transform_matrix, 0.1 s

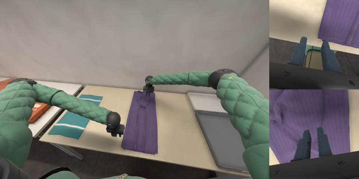R 867 -37 117, 0 0 -100, 1 -100 0, 14. L 407 173 141, 0 0 -100, -1 -100 0, 29. Base. Camera 150 13 822, 75 10 -66, 13 -99 0
right matrix: 1.000 0.007 0.002 0.867 0.007 -1.000 0.001 -0.037 0.002 -0.001 -1.000 0.117; gripper: 0.014
left matrix: 1.000 -0.008 -0.001 0.407 -0.008 -1.000 -0.003 0.173 -0.001 0.003 -1.000 0.141; gripper: 0.029
base: 0.000 0.000 0.000

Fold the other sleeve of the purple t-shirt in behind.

right matrix: 1.000 0.006 0.001 0.864 0.006 -1.000 0.000 -0.037 0.001 0.000 -1.000 0.116
left matrix: 1.000 -0.008 -0.001 0.407 -0.008 -1.000 -0.003 0.173 -0.001 0.003 -1.000 0.140
